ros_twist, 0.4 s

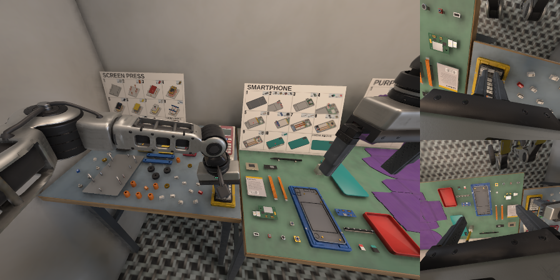R 289 -277 250, 0 0 -100, 0 100 0, 110. L 378 -52 38, -3 -17 -98, 13 98 -17, 12. Base. Camera 127 -3 439, 80 -3 -60, -3 -100 0

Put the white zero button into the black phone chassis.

right_twist: {linear: {x: 0.000, y: 0.000, z: 0.000}, angular: {x: 0.00, y: 0.00, z: 0.00}}
right_gripper: {position: 0.110}
left_twist: {linear: {x: 0.003, y: 0.003, z: -0.002}, angular: {x: 0.00, y: 0.00, z: 0.00}}
left_gripper: {position: 0.007}
cmd_vel: {linear: {x: 0.000, y: 0.000}, angular: {z: 0.000}}
